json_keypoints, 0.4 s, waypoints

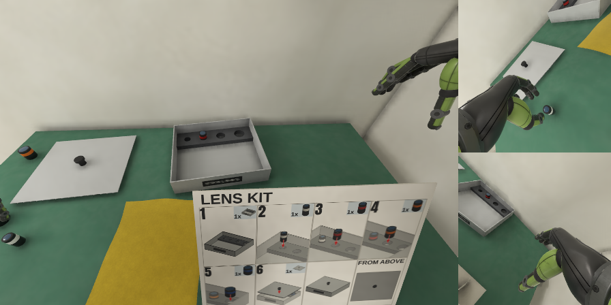R 395 -349 338, 1 1 -100, 97 25 2, 96, tips 15 -12 123, 21 106 124, 4 106 125, -13 107 122, -28 104 102. L 278 555 101, 0 0 -100, -98 22 0, 39, tips 15 -20 124, 24 -74 125, 6 -74 125, -10 -40 66, -21 -39 60. Base. Camera 100 -2 530, 68 -2 -73, -3 -100 0
{"right": {"points": [393.4, -350.0, 458.2, 338.9, -363.4, 337.3, 451.1, -334.1, 339.1], "thumb": [15.0, -12.0, 123.1], "index": [21.1, 105.7, 124.2], "middle": [4.0, 106.2, 125.3], "ring": [-12.5, 106.7, 121.6], "little": [-28.1, 104.4, 102.2]}, "left": {"points": [278.6, 555.0, 221.1, 249.4, 561.8, 101.3, 306.9, 549.0, 101.0], "thumb": [14.8, -19.7, 124.0], "index": [24.2, -73.5, 125.1], "middle": [6.2, -73.8, 125.5], "ring": [-9.7, -40.4, 66.2], "little": [-21.1, -38.9, 59.7]}, "base": [0.0, 0.0, 0.000]}

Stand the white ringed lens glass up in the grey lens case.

{"right": {"points": [393.5, -349.9, 458.2, 338.8, -363.4, 337.4, 451.0, -334.0, 339.0]}, "left": {"points": [273.6, 555.7, 165.3, 240.9, 563.5, 45.4, 305.9, 549.1, 45.3], "thumb": [14.8, -15.8, 124.9], "index": [23.2, -77.2, 125.3], "middle": [6.2, -77.7, 125.5], "little": [-20.8, -38.8, 59.7]}, "base": [0.1, -0.1, 0.000]}
